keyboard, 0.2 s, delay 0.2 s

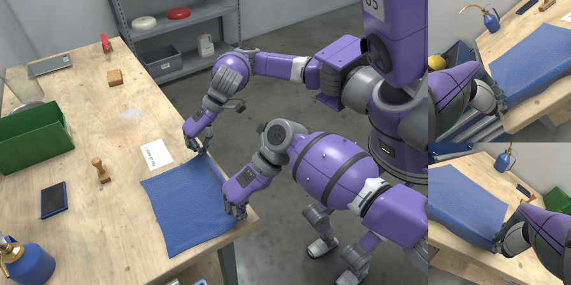R -99 571 574, -3 100 -2, -90 -3 -42, 0, tips 15 36 125, 22 50 125, 5 48 125, -13 47 121. L 1 571 367, -2 100 -1, 91 2 42, 0, tips 14 -36 125, 21 -50 126, 3 -49 125, -12 -47 122. Camera 767, -7 69 72, 99 10 0

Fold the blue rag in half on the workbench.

R> d14 w8 L> d14 r1 w9
